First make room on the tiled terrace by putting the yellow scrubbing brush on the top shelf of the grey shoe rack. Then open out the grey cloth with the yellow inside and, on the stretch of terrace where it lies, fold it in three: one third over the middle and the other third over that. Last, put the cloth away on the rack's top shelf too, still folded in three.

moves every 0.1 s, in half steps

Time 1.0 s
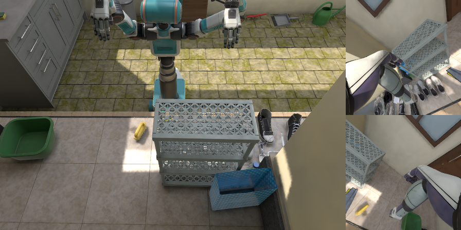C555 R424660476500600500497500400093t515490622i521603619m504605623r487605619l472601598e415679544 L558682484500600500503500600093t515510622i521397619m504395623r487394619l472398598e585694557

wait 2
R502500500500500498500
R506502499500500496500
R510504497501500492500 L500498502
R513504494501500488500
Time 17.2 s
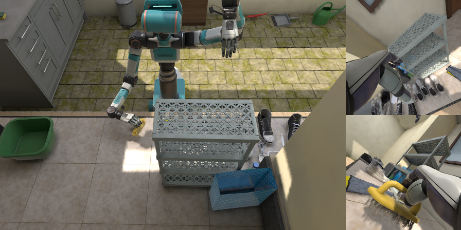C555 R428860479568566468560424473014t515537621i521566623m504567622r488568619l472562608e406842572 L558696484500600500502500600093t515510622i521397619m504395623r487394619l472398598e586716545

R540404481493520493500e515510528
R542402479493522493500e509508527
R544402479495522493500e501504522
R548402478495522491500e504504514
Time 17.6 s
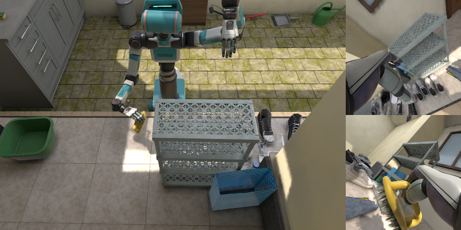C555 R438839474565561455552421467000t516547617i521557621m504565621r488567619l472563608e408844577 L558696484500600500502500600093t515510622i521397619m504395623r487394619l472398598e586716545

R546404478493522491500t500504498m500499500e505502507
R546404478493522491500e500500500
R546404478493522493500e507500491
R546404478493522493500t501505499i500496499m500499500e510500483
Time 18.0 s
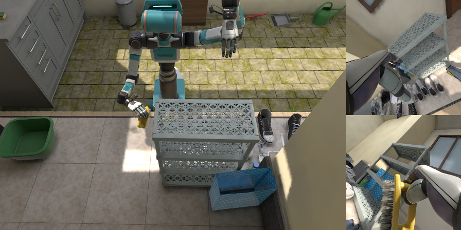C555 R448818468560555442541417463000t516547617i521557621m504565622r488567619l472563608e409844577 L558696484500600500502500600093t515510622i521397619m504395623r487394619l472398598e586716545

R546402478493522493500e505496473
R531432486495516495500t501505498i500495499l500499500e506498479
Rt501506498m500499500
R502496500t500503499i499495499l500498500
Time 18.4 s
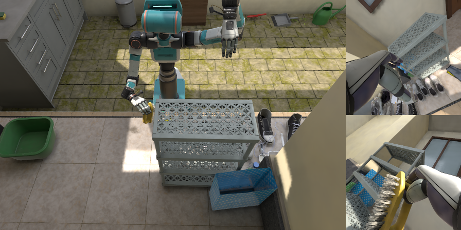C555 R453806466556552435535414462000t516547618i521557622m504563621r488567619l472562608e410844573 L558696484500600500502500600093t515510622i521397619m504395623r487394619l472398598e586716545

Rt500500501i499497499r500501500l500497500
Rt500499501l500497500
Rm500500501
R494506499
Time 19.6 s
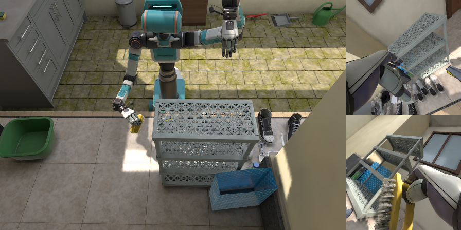C555 R431834460557554438537416461000t516546619i521556621m504562622r488568619l472557608e405843576 L558696484500600500502500600093t515510622i521397619m504395623r487394619l472398598e586716545

R446564486t501509496i500493498m500498499
R475530495t502510496i500493498r500499500
hold
Rm500499500
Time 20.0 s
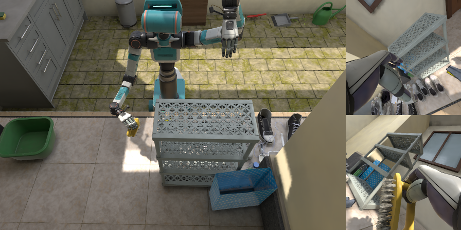C555 R426840459558554439538416461000t515547619i521556621m504560621r488567619l472557608e404842573 L558696484500600500502500600093t515510622i521397619m504395623r487394619l472398598e586716545

R500500500t501505498i499494498l500499500
hold
hold
R490512499t502506497
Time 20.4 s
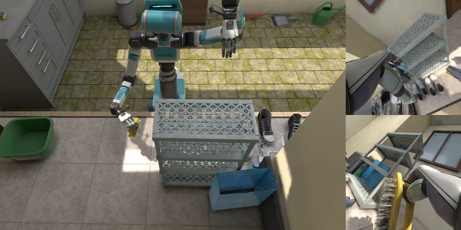C555 R426841459558554439538416461000t515547619i521556621m504560621r488567619l472557607e404842573 L558696484500600500502500600093t515510622i521397619m504395623r487394619l472398598e586716545

R477528497
R465546492502498502500
R459562491
R467570496502498502500
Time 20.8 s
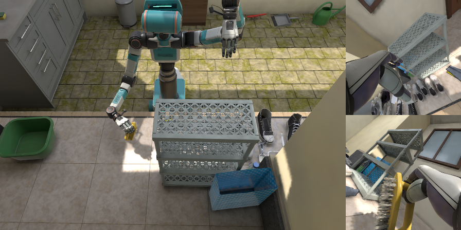C555 R418853458558555440539417461000t515547619i521556621m504559621r488567619l472557607e403841570 L558696484500600500502500600093t515510622i521397619m504395623r487394619l472398598e586716545

R484568504t502507497i500493498
R502556514
R517546522
R526536529
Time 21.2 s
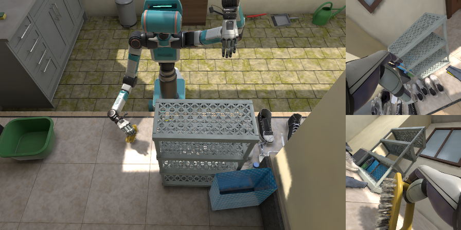C555 R419865461558556441539417461000t515547619i521556621m504559621r488567619l472557607e405842569 L558696484500600500502500600093t515510622i521397619m504395623r487394619l472398598e586716545

R530526533t502508497
R532520534i499493498m500499500l500499500
R532520534t502510496i499492497
R528522533t502510495i499491497m500499500e506508536
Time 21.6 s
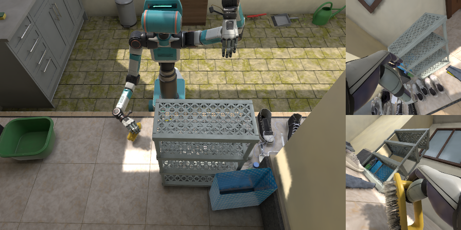C555 R426869468558556441540417460000t515549619i521557622m504559621r488567619l472556607e410844577 L558696484500600500502500600093t515510622i521397619m504395623r487394619l472398598e586716545

R516516520m500499500e495502523
Rt502507497i499491497
Rt503509496i499490497
hold
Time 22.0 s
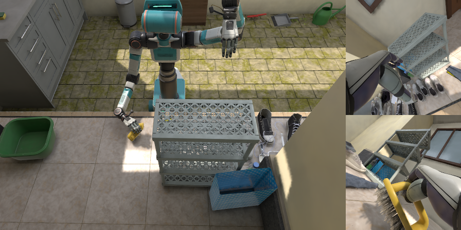C555 R428871470558556441539417460000t514549619i521557622m504558621r488567619l473556607e409845580 L558696484500600500502500600093t515510622i521397619m504395623r487394619l472398598e586716545

R502502504t502506497i500493498m500501500r500499500l500501500
R507506507t501495501i500501500m500503501l500505500
R511510511t501484502i500507501m500506501r500499501l499509501e499502510
R514514514t501483503i500509502l499510500e492500515
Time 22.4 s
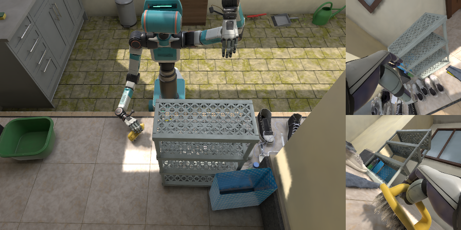C555 R429873472558556441539417460007t515539621i521560622m504563622r488566619l472562608e410845581 L558696484500600500502500600093t515510622i521397619m504395623r487394619l472398598e586716545

R514518516t500484502m500504501l500507500e494500517
R516518516t500492501i500501500m500499500r500497500l501501500
R514514514t500492500i500502500m500502500r500501500l501502500
R510510513t500491500i500505500m500505500r500505500l500505500
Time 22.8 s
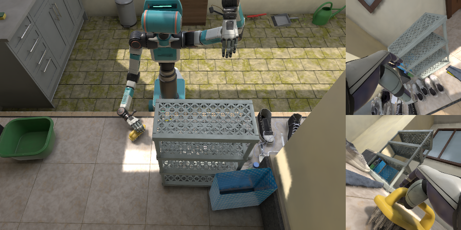C555 R433876475558556441539417460025t515525622i521565623m504565622r488565620l473567608e410845584 L558696484500600500502500600093t515510622i521397619m504395623r487394619l472398598e586716545

R503506510t500489499i500509500m500509500r500509500l500509499
R501504508t500490499i500508500m500508500r500508500l500508499
R501504508t500496500
R501504508i500506500m500506500r500506500l500506499e493498509
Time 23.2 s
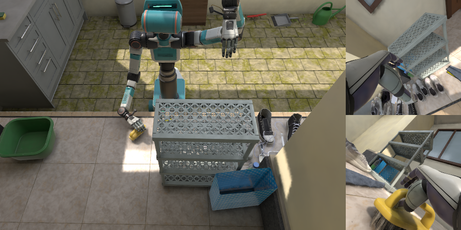C555 R433877476558556441539417460042t515517621i521574623m504574623r488575620l473576607e411846585 L558696484500600500502500600093t515510622i521397619m504395623r487394619l472398598e586716545

R499504508502500502500t500497501i500508500m500508500r500508500l499508499e487498510
R497500508t501494501i500507500m500507500e489498511
R495498509504500504500t501492501
R491496509507500505500t501491500
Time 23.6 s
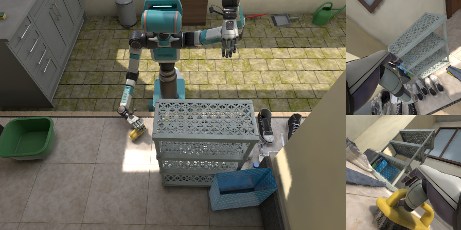C555 R432877478557559442541419458050t515516622i521581623m504582623r488582620l472583606e408845587 L558696484500600500502500600093t515510622i521397619m504395623r487394619l472398598e586716545

R489498509507500507500
R489498509505500505500t500492500
R489496509505500505500
R487494510507500505500
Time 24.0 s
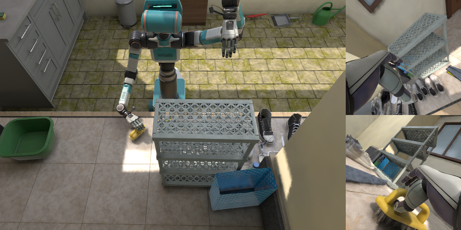C555 R430877480554564445545423455055t516511622i521581623m504582623r488582620l472583606e405844590 L558696484500600500502500600093t515510622i521397619m504395623r487394619l472398598e586716545

R483492506507500505500
R476488503t499497500
R472484501500500502500t499501500
R470484504500500502500t500504500
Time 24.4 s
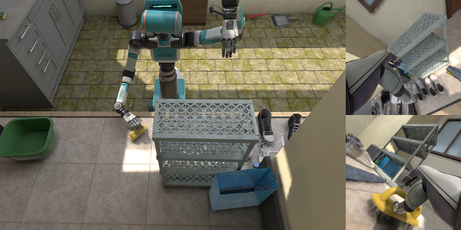C555 R424874481552566446547425453058t515509622i521581623m504582623r488582620l472583606e400843592 L558696484500600500502500600093t515510622i521397619m504395623r487394619l472398598e586716545

R474486503t500505500
R482490500502500500500
R490494499
hold
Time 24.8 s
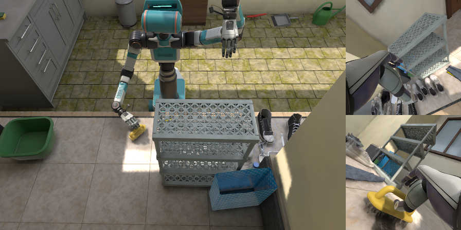C555 R421873481552567447547426452053t515513622i521581623m504582623r488582620l472583606e397842592 L558696484500600500502500600093t515510622i521397619m504395623r487394619l472398598e586716545

hold
R500504498500498500500
R499510494500494500500
R499516490498490500500
R496520486498488500500
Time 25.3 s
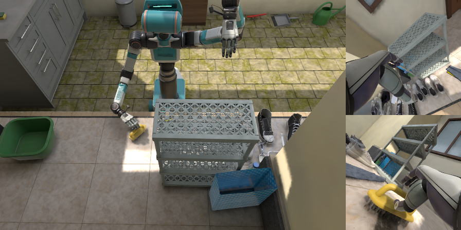C555 R421875480554567449549425455053t515513622i521582623m504582623r488582620l472583606e397842588 L558696484500600500502500600093t515510622i521397619m504395623r487394619l472398598e586716545

R499518488500490500500
R499514492500494500500
R500506498500496500500
R500502500
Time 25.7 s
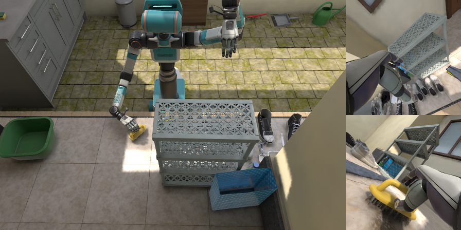C555 R420878478557566452551425458051t515516622i521582623m504582623r488582620l472583606e397841583 L558696485500600500502500600093t515510622i521397619m504395623r487394619l472398598e586716545

Rt500497500
Rt499496500
Rt499498500i500498500m500499500r500499500l500498500
Rt500501501i500495500m500495500r500495500l501495501
Rl500497501
Ri500495500m500495500r500495500l500499500
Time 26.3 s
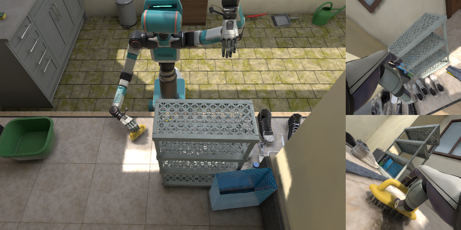C555 R420878478557567452551425458046t515517622i521578623m504578623r488578620l473580607e397841583 L558696484500600500502500600093t515510622i521397619m504395623r487394619l472398598e586716545

Rt500501500i500495500m500496500r500494500l500497500
Rt500501500i500495500m500496500r500494500l500495501
Rt500502500i500494500m500496500r500494500l500497501
Rt500504500i500499500m500496500r500499500l500496501
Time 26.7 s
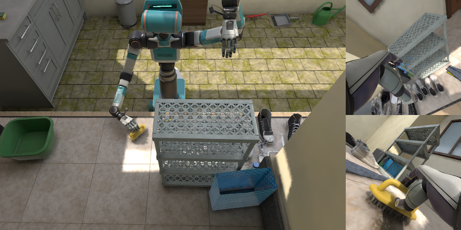C555 R421878478557566452551425458040t515518622i521573623m504573623r488572620l472576607e397841583 L558696484500600500502500600093t515510622i521397619m504395623r487394619l472398598e586716545

Rt500505500i500501500m500496500l500493500
Rt500505500m500501500l500495500
Rt500505500m500501500l500496500
Rt499505500l500495500
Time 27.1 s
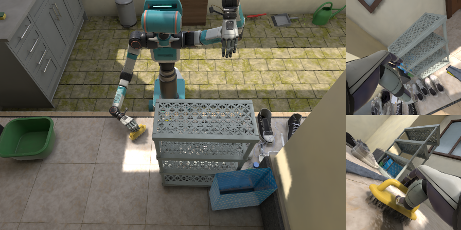C555 R420878478557566452551425458034t516525622i521574623m504574623r488573620l472569608e397841583 L558696484500600500502500600093t515510622i521397619m504395623r487394619l472398598e586716545

Rt499505500l500494500
Rt500505500l500495500
Rt500505500l500495500
Rt500505500l500499500
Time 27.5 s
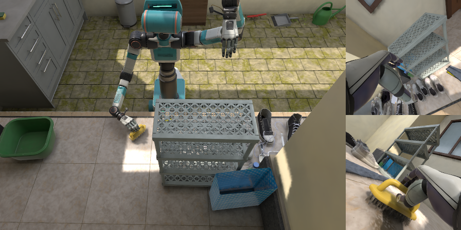C555 R420878478557566452551425458028t515531622i521574623m504574623r488573620l472564608e397841583 L558696484500600500502500600093t515510622i521397619m504395623r487394619l472398598e586716545

Rt500504500l500501500
Rt500504500
Rt500504500
hold
Rt500503500
Rt500504500
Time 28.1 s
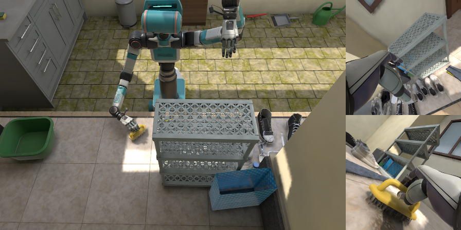C555 R420878478557566452551425458021t515538622i521574623m504574623r488573620l472565608e397841583 L558696484500600500502500600093t515510622i521397619m504395623r487394619l472398598e586716545

hold
Rt500504500
Rt500500499i500497500r500498499l500504500
Rt501506497i500494499m500497499r500497499
Rt501512494i500490499m500495499
Rt502517492i499489498m500494498
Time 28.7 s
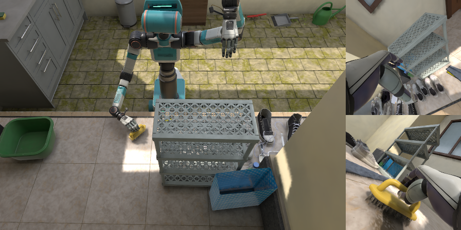C555 R420878478557566452551425458017t515540621i521572623m504572623r487572619l473569608e397841583 L558696484500600500502500600093t515510622i521397619m504395623r487394619l472398598e586716545

Rm500496499l500499500
Rt502515493r500498500
hold
Rm500496499r500497500
hold
R500498500
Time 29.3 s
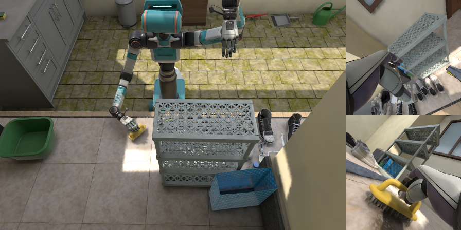C555 R421878478557566452551425458016t515541621i521572623m504572622r487571620l473568608e397841583 L558696484500600500502500600093t515510622i521397619m504395623r487394619l472398598e586716545

R500486500
R500470500
R506446497500502500500
R515424494498506500500t500513494r500497499
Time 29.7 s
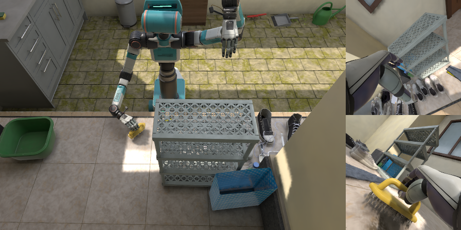C555 R421872478557567452551425457015t516541621i520571623m504571622r487570620l473568608e395841585 L558696484500600500502500600093t515510622i521397619m504395623r487394619l472398598e586716545

R527410489496510496500e489496525
R537406486493512495500e494498521
R544404483493514495500
R548402480493516495500
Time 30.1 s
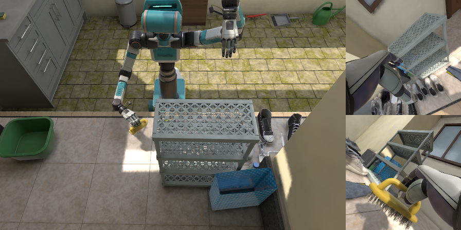C555 R428852474554563445545423456015t516541621i520571623m504571622r487570619l473568608e394840589 L558696484500600500502500600093t515510622i521397619m504395623r487394619l472398598e586716545

R548402480493516493500
R548402482491516493500
R548404480491516495500
R548404480493516495500
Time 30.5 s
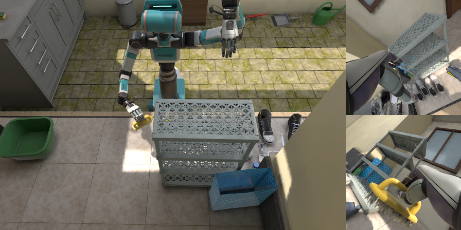C555 R439831469549558435537419455015t516541621i520571623m504571622r487570619l473568608e394840588 L558696484500600500502500600093t515510622i521397619m504395623r487394619l472398598e586716545

R548402480493516493500e534512466
R550400480491516493500e578526461
R550402480491516495500
R546404480493516495500e586516445
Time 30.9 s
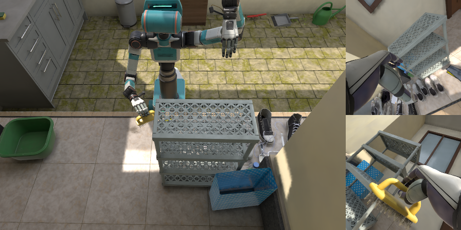C555 R449809465543552426528415456015t516541621i520571623m504571622r487570619l473568608e407844579 L558696484500600500502500600093t515510622i521397619m504395623r487394619l472398598e586716545

R544404481493516495500e563502440
R546402482494516497500t499512495i501491499r501499500e551494434
R545398485496516496500e543486424
R541398487496514498500e535476417
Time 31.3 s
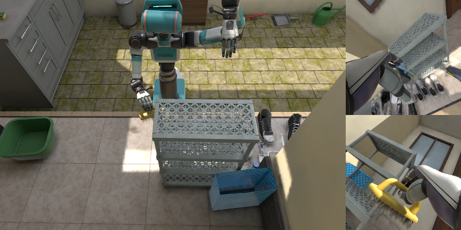C555 R459788460535548420520412456015t515541621i521571623m504571622r488570619l473568608e419843564 L558696484500600500502500600093t515510622i521397619m504395623r487394619l472398598e586716545

R539396489496514498500e522466411
R537396490498514498500e511456406
R537396490498512500500e504442401
R537396492498512500500e500430397
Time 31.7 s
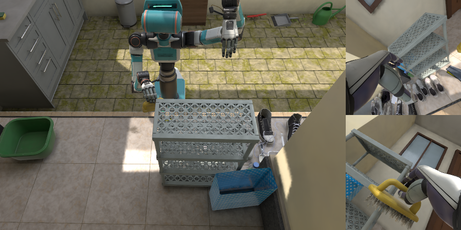C555 R467765457528546416515411456015t515541621i522570623m504571622r488571619l473568608e423833543 L558696484500600500502500600093t515510622i521397619m504395623r487394619l472398598e586716545

R537396492498512500500e496418396
R537396490498512500500e492404398
R537396490498514500500e491390406
R537396492498514500500e492380414
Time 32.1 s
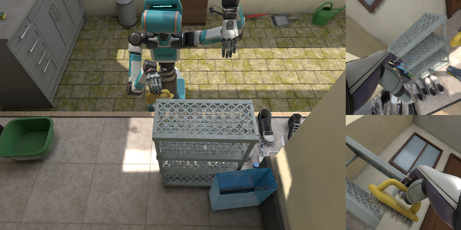C555 R475743455519545413510411456015t515541621i522570623m504571622r488571619l473568608e422813521 L558696484500600500502500600093t515510622i521397619m504395623r487394619l472398598e586716545

R537396492498512500500e493370424
R537396490498512498500e496362436
R539394491498512498500e500356450
R539396489498512500500e504354465
